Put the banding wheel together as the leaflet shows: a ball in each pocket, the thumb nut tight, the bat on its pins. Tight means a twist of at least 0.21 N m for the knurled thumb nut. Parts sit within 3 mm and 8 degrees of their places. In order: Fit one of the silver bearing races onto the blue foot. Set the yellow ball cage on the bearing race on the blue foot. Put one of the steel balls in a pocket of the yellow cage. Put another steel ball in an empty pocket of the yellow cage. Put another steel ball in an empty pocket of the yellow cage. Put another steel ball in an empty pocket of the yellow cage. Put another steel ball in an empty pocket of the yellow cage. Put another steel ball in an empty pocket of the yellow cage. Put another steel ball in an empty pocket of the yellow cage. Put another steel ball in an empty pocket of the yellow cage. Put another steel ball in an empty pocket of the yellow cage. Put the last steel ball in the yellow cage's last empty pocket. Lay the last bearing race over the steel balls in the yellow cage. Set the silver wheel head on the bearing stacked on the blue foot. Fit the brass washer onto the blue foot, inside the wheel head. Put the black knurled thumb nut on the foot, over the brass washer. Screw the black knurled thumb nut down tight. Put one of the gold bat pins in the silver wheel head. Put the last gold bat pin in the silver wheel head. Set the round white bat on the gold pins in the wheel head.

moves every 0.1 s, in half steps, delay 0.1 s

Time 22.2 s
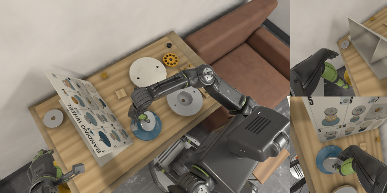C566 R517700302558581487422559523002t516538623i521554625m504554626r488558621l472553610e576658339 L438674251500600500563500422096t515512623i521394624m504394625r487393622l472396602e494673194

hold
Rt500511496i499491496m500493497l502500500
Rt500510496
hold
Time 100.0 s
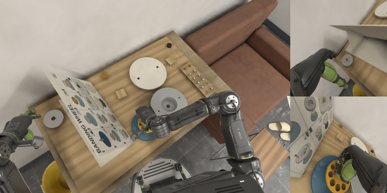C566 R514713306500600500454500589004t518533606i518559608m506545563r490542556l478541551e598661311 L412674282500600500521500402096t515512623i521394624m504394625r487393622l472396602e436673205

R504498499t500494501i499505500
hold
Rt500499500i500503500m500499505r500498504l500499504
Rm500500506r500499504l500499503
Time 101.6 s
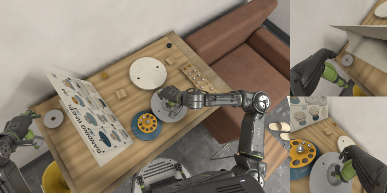C566 R549705331500600500429500571011t518529606i518566608m506543574r490540566l479539560e642670313 L412674283500600500521500402096t515512623i521394624m504394625r487393622l472396602e436673205

R606524576500472498500e595534469
R607524578502472500500m500500501
R606522576502472500500
R606522574500472500500
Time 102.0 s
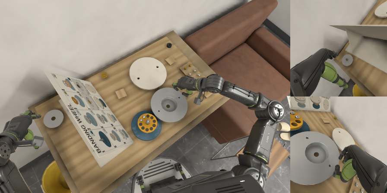C566 R572710348500600500416500554011t518529606i518566608m506543574r490540566l479539560e660679306 L412674282500600500521500402096t515512623i521394624m504394625r487393622l472396602e436673205

R606524574500470500500
R600522569501472498500
R590520561501476498500
R562518542502484500500
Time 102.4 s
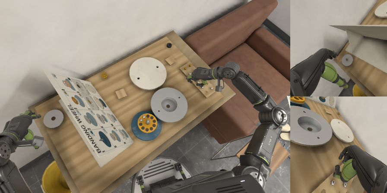C566 R593715363500600499407500536011t518529606i518566608m506543574r490540566l479539560e665684303 L412674283500600500521500402096t515512623i521394624m504394625r487393622l472396602e436673205

R535516524502492500500
R517510510
hold
R501498498500500500500
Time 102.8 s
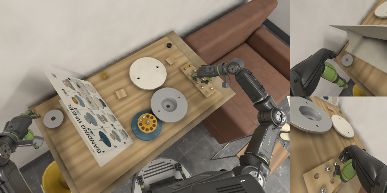C566 R598718366500600500406500533011t518529606i518566608m506543574r490540566l479539560e666686303 L412674282500600500521500402096t515512623i521394624m504394625r487393622l472396602e436673205

Re501492498
hold
hold
R500510500
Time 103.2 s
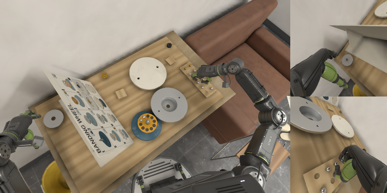C566 R598718366500600500406500533011t518529606i518566608m506543574r490540566l479539560e666685303 L412674283500600500521500402096t515512623i521394624m504394625r487393622l472396602e436673205

R500522498
R500524498
R501518498
hold
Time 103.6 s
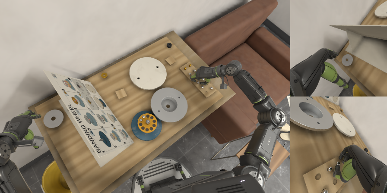C566 R598723366500600500406500533011t518529606i518566608m506543574r490540566l479539560e666687303 L412674283500600500521500402096t515512623i521394624m504394625r487393622l472396602e436673205

hold
R502498500
Rt499505500i500495500
hold
R501500498t500504500i501495500
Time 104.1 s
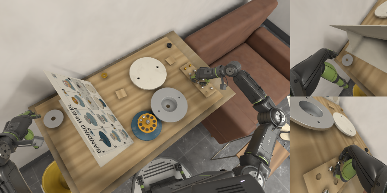C566 R598723366500600500406500533006t517532606i518562608m506543574r490540566l479539560e666687303 L412674283500600500521500402096t515512623i521394624m504394625r487393622l472396602e436673205

Rt501497500i501495500
Rt500497500i500495500
Ri500495500
Rt500504498i500496498m500500499l500500499
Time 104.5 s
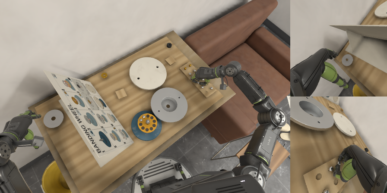C566 R597723366500600500406500533006t517529607i518557608m506543574r490540566l479539560e666687303 L412674283500600500521500402096t515512623i521394624m504394625r487393622l472396602e436673205

R504498499t501510496i502493495m500500497r500500497l501500497
Rt501514494i502490493
R502496500t501511494m500500497r500500497l501501497
R501488498t501513494i503486492m500500497r500500497l501500497
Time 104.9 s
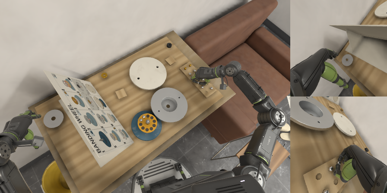C566 R598723366500600500406500533003t518533606i518558608m507543571r490540562l479540556e666687303 L412674283500600500521500402096t515512623i521394624m504394625r487393622l472396602e436673205

R499474496m500500497l500500498
R483466484t500509496i502489494m500500497r500500497l500500498
R456464464500502500500t500506496i502491495m500500497r500501497l500500498
R435468447m500500497l500501498
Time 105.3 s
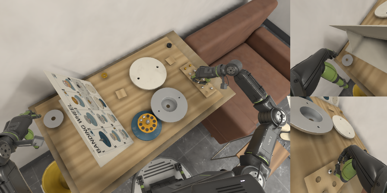C566 R591716361500600500406500534003t518533607i518558609m507543567r490541559l479540553e665685303 L412674283500600500521500402096t515512623i521394624m504394625r487393622l472396602e436673205

R426474438500502500500t500507496m500500497r500501498l500501498e489484507
R424478437500504500500t500508496i502489494m500500497r500501498e482478511
R424478437t500510495i502488493m500501498l500501499
R424478437500504502500t500511494r500501499l500501499
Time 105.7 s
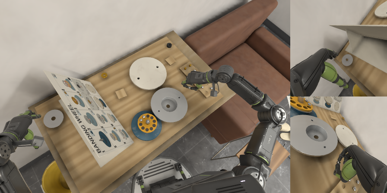C566 R576712349501600500407501536003t518533607i519558609m507544564r490542557l478541552e662681305 L412675282500600500521499402096t515512623i521394624m504394625r487393622l472396602e436673205

R424476437500504502500i502487492m500501499r499501499
R426478438500504500500t501512493m500501499r499501499
R424476437500504500500t501512493i501486491
R424478437499504502500e447470520
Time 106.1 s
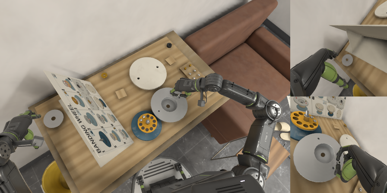C566 R556707334500600500408500539003t516534606i521558609m507545563r490543556l478542551e652677310 L412674283500600500521500402096t515512623i521394624m504394625r487393622l472396602e436673205

R424478437
R426478437500504500500
R426478437500504500500
R426478438500504502500
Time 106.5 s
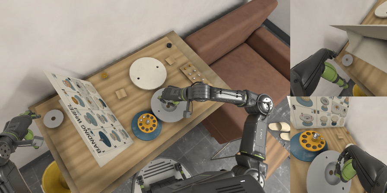C566 R541703322501600500409501541003t518533607i518558609m507545563r490543556l478542551e638670314 L412674282500600500521500402096t515512623i521394624m504394625r487393622l472396602e436673205

R424478437e420462504
R426476437500504500500
R426476437
R429484440500504502500
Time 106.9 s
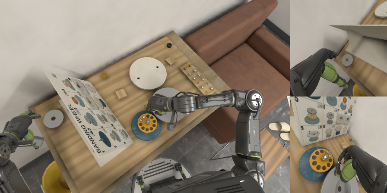C566 R522698307501600500410501544003t518533607i518558609m507545563r490543556l478542551e620662314 L412674282500600500521500402096t515512623i521394624m504394625r487393622l472396602e436673205

R437496446
R455516460
R479540483
R497550495
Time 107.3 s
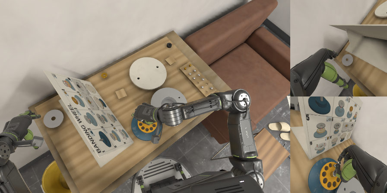C566 R513704300500600500411500545003t518533607i518558609m507545563r490543556l478542551e608662313 L412674282500600500521500402096t515512623i521394624m504394625r487393622l472396602e436673205

R504544499
R504526499e499508502
R502510500
R501500498
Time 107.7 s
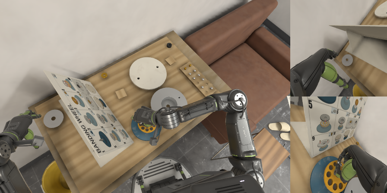C566 R513709301500600500411500545003t518533607i518558609m507545563r490543556l478542551e609664314 L412674283500600500521500402096t515512623i521394624m504394625r487393622l472396602e436672205

hold
hold
hold
R502504500
R501510498
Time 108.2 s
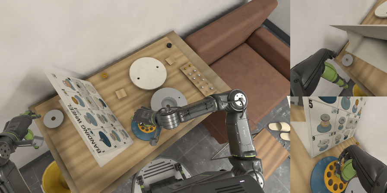C566 R513710300500600500411500545003t518533607i518558609m507545563r490543556l478542551e609665314 L412674282500600500521500402096t515512623i521394624m504394625r487393622l472396602e436673205

R501512498
R501510498t500509495i502489493
R503506497t500503499i501496498
Rt500499500i500501500
